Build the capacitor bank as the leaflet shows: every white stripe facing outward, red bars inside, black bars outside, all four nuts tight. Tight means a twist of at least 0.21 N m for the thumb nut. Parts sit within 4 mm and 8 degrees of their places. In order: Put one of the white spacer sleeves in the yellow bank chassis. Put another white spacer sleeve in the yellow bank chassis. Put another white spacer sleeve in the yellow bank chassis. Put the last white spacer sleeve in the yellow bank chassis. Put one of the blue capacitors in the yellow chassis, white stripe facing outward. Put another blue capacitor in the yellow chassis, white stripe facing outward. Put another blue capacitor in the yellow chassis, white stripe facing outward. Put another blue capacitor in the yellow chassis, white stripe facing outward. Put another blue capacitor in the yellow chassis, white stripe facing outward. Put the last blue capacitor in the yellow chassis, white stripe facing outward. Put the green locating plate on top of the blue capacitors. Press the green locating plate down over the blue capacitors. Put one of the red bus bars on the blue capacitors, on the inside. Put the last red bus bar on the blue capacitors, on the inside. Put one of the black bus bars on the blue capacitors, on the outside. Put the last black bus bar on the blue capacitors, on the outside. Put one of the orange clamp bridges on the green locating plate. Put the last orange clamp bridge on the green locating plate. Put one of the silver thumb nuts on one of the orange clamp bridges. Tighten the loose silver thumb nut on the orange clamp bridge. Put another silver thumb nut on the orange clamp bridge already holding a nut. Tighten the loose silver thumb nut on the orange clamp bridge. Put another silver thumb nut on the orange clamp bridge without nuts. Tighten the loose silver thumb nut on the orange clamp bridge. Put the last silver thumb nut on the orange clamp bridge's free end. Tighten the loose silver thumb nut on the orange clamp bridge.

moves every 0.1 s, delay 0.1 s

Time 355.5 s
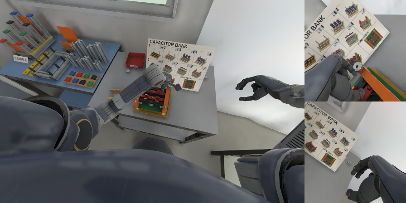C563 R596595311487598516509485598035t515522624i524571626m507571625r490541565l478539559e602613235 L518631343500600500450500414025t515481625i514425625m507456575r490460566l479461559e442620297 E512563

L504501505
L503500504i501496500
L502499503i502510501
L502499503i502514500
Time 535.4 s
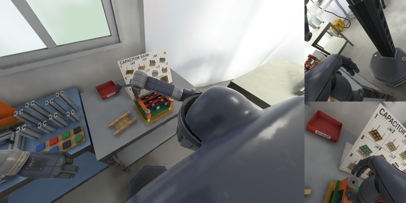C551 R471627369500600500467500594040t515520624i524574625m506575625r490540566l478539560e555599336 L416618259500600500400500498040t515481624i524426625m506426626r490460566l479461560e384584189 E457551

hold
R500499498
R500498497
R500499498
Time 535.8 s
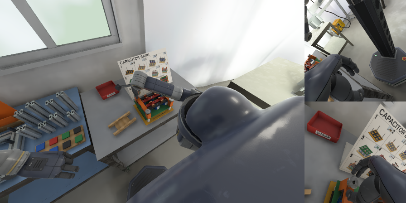C551 R471626369500600500467500594040t515520624i524574625m506575625r490540566l478539560e555599336 L416618259500600500400500498040t515481624i524426625m506426626r490460566l479461560e384584189 E457551

R500500499
hold
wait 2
R502499499
R503499500
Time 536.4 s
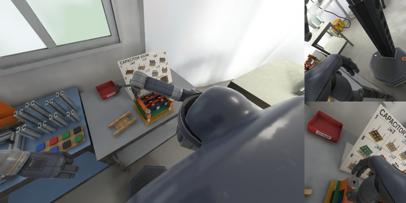C551 R470626369500600500467500594040t515520624i524574625m506575625r490540566l478539560e555599336 L416618259500600500400500498040t515481624i524426625m506426626r490460566l479461560e384584189 E457551

R502500500
hold
R500500499
hold
hold
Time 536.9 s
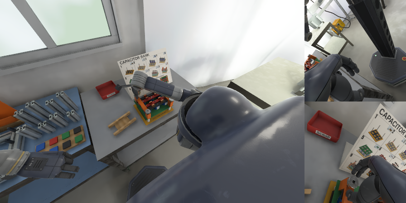C551 R471627369500600500467500594040t515520624i524574625m506575625r490540566l478539560e555599336 L416618259500600500400500498040t515481624i524426625m506426626r490460566l479461560e384584189 E457551

hold
Rt500504500i500495500m500496500
hold
Rm500496500
Rt500503500i500495500m500496500
Rt500503500m500496500
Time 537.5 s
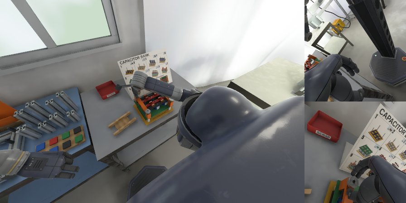C551 R471627369500600500467500594030t516524624i524569625m506570625r490540566l478539560e555599336 L416618259500600500400500498040t515481624i524426625m506426626r490460566l479461560e384584189 E457551

Ri500495500m500496500
Rt499503500i500498500m500496500
Rt499498501i500501500m500496501
Rt500498500m500496500
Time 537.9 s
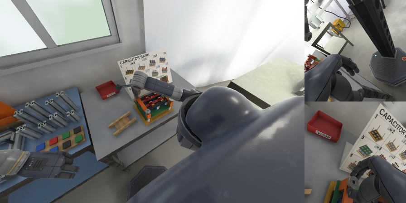C551 R471627369500600500467500594025t515525624i524566626m506566625r490540566l478539560e555599336 L416618259500600500400500498040t515481624i524426625m506426626r490460566l479461560e384584189 E457551

Rt500506499i499496499m500498499l500500499
Rt502520494i499489497m500492496r500500497l501500498
Rt503531489i498483495m499487494l501500497
Rt502524492i498487496m499490495r500500497
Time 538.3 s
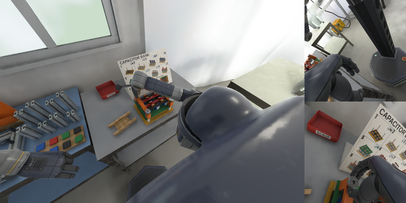C551 R471627369500600500467500594022t515528624i524565625m506564625r490540564l479539558e555599336 L416618259500600500400500498040t515481624i524426625m506426626r490460566l479461560e384584189 E457551

Rt503524492i498487496m500489495r500500497l501500497
Rt503524492i498486496r500500497
Rt503525492m500488496r500500497l501500498
Rt503526491m499488495r500500497l500500498
Ri497486495l500500498
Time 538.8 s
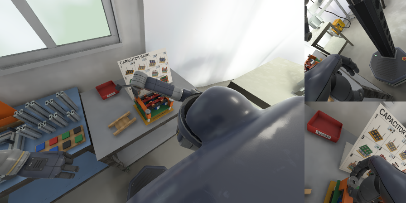C551 R471627369500600500467500594021t515528624i524564625m506564625r491540561l480539555e555599335 L416618259500600500400500498040t515481624i524426625m506426626r490460566l479461560e384584189 E457551

R500499499500502500500t503527490i497485495r499500497l500500498
R501499499500507500500t504528490r499501498l500501498
R501499499500511500500t504529489m500487494
R501500499500512500500t505532487i497483494m500485493r500501499l500501499
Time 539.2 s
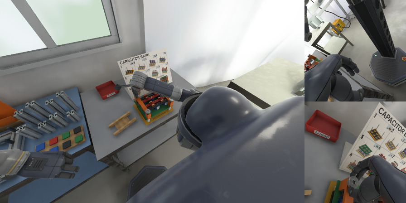C551 R471627369500600500476500597021t513528624i524564625m506564625r490541558l479540552e553600336 L416618259500600500400500498040t515481624i524426625m506426626r490460566l479461560e384584189 E457551

R501500499500512500500t506533487r500501499l500501499e489499505
R501499499500512500500t508533487r500501499
R501499499500512500500r500501499l500501499
R501500499500512500500
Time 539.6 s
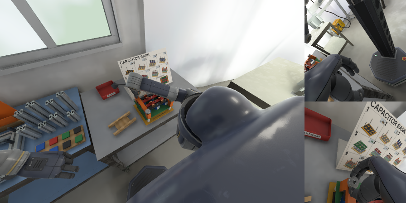C551 R471627369499600500491500600021t512528624i524564625m506564625r490542557l478541551e548600338 L416618259500600500400500498040t515481624i524426625m506426626r490460566l479461560e384584189 E457551

R501500499500512500500
R501499499500512500500
R501499499500510500500t511533487i497483494r500501499
R501499499500506500500
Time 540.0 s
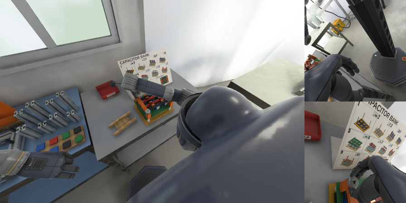C551 R471627369499600500508500600021t510528624i524563625m507564625r490542556l478541551e543600338 L416618259500600500400500498040t515481624i524426625m506426626r490460566l479461560e384584189 E457551

hold
Rt513533486m499484493
hold
R501499499500502500500
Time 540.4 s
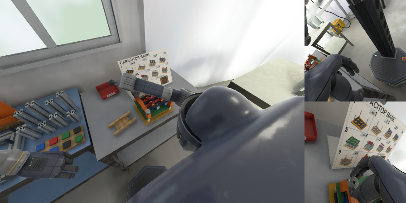C551 R471627369499600500511500599021t511528624i524563625m507564625r490543555l478541551e543601338 L416618259500600500400500498040t515481624i524426625m506426626r490460566l479461560e384584189 E457551

R501499499500506500500
R501499499500509500500e490497504
R501499499500510500500t513533486i497482493
R501499499500508500500
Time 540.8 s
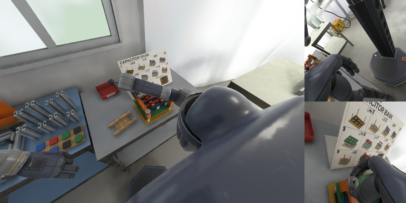C551 R471626369499600500520500598021t512528624i524564625m507564625r490543555l478541551e540600339 L416618259500600500400500498040t515481624i524426625m506426626r490460566l479461560e384584189 E457551

R500499499500505500500
hold
Rt514533486
hold
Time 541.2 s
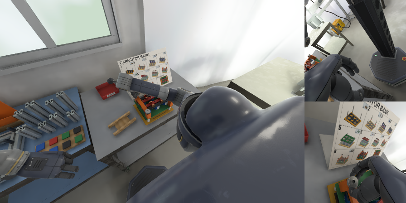C551 R471626369500600500525500597020t512528624i524564625m507563625r490543555l478541551e539600339 L416618259500600500400500498040t515481624i524426625m506426626r490460566l479461560e384584189 E457551

R500499499500503500500
R500500499500507500500t515533485
R500500499500509500500
hold
hold
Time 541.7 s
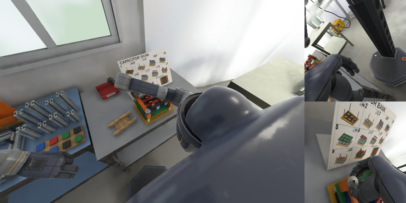C551 R471627369500600500533500594020t512529623i525564625m507563625r490543555l478541551e536600340 L416618259500600500400500498040t515481624i524426625m506426626r490460566l479461560e384584189 E457551

Rt513527490i497484494m499488495
Rt505511497i499494498m499495498
R499499501t500499500i500501500m500501500
Rt500498500i499502500m500502500
Rt501498500i500504500m501503500
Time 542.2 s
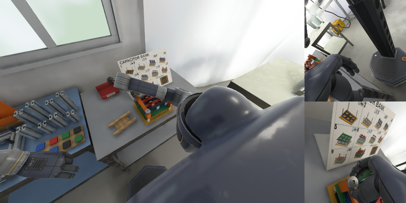C551 R471626369500600500534500594024t511526624i525565625m506564625r490543555l478541551e536600340 L416618259500600500400500498040t515481624i524426625m506426626r490460566l479461560e384584189 E457551

Rt502497500i500504500m500504500
Rt503492500i500508500m500510500r500499502l500499501
R501500499t504492500r500498506l501498505
Rt502496500i499505500m500505500r500499505l500499504
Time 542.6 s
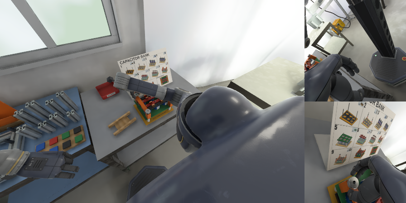C551 R471627369500600500534500594041t514518624i525574625m507574625r490541559l478540553e536600340 L416618259500600500400500498040t515481624i524426625m506426626r490460566l479461560e384584189 E457551

Rr500499507l501499506
Rt500501501
Rr500499504l501499504
R500498499l500500502
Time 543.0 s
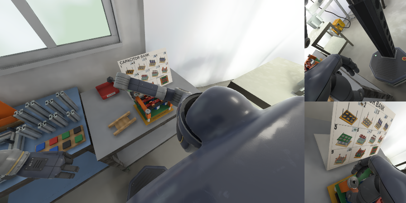C551 R471627369500600500534500594041t515518624i524575625m507574625r490540565l479539558e536600340 L416618259500600500400500498040t515481624i524426625m506426626r490460566l479461560e384584189 E457551

R501488499r500500501e498491506
R501476499e501472516
R501463499e504447526
R501455499e504433527
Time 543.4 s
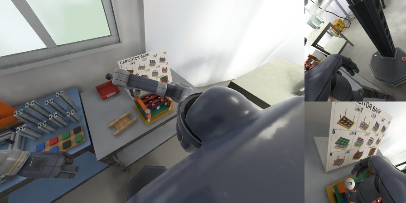C551 R471617369500600501534500594041t515519625i524575625m507574625r490540566l479539559e537589346 L416618259500600500400500498040t515481624i524426625m506426626r490460566l479461560e384584189 E457551

R501451499e502433520
R500452499e501439512
R500460498e500453506
R500471498e499468502
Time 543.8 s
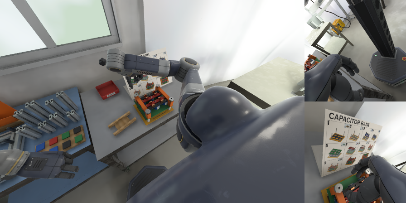C551 R471597369500600501534500594041t515519625i524575625m507574625r490540566l479539559e538562352 L416618259500600500400500498040t515481624i524426625m506426626r490460566l479461560e384583189 E457551

R501484499e499484501
Re499495500
hold
hold
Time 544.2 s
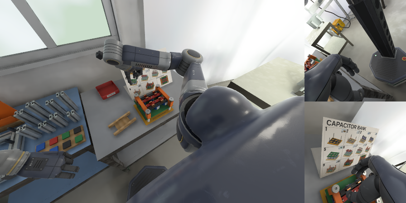C551 R471594369500600500534500594041t515519625i524575625m507574625r490540566l479539559e538559352 L416619259500600500400500498040t515481624i524426625m506426626r490460566l479461560e384584189 E457551

hold
hold
hold
hold
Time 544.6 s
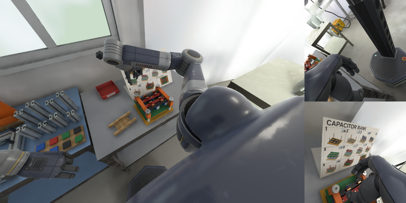C551 R471594369500600500534500594041t515519625i524575625m507574625r490540566l479539559e538559352 L416618259500600500400500498040t515481624i524426625m506426626r490460566l479461560e384584189 E457551

hold
hold
hold
hold
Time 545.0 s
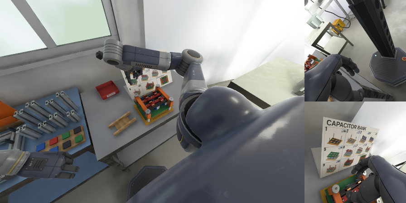C551 R471594369500600500534500594041t515519625i524575625m507574625r490540566l479539559e538559352 L416618259500600500400500498040t515481624i524426625m506426626r490460566l479461560e384584189 E457551

done
